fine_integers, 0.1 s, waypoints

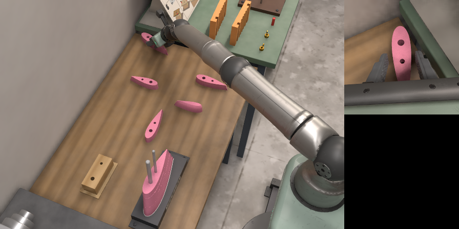R 786 -471 794, 65 -27 -71, -38 -93 1, 47. Base. Camera 221 639 1985, 24 -53 -81, -92 -38 -2
78628,-47145,79395,27216,-5261,11189,4742,0,0,0

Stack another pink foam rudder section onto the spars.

78695,-47241,77970,27235,-5165,11235,4742,6,-40,0
